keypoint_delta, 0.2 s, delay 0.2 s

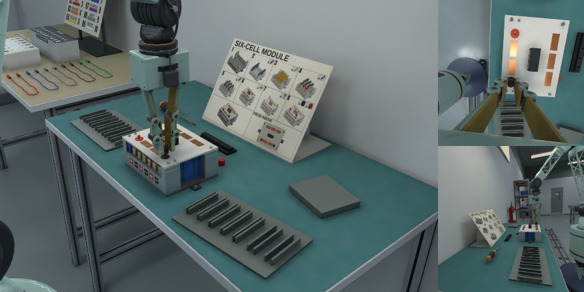R -138 535 1040, 0 100 0, 81 0 58, 19. Camera 668, 0 46 89, 100 0 0

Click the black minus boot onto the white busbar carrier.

R500509500515499512485499491
